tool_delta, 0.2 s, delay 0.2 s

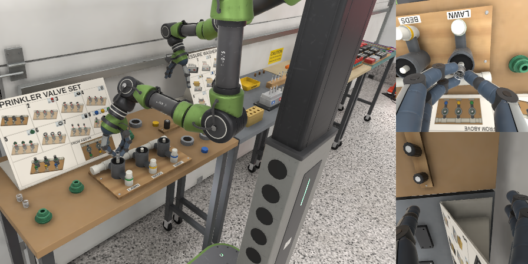R -32 621 1550, 0 100 0, -73 0 68, 126, tips 0 -75 146, 12 74 147, -12 74 147. L -214 679 971, 4 100 3, -80 5 -60, 6, tips 0 11 145, 12 -14 146, -12 -9 146. Camera 792, 5 50 86, 99 -11 0

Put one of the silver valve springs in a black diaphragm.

R500500500500500500500 L500500506500500500494t500495498i500507497m500502499
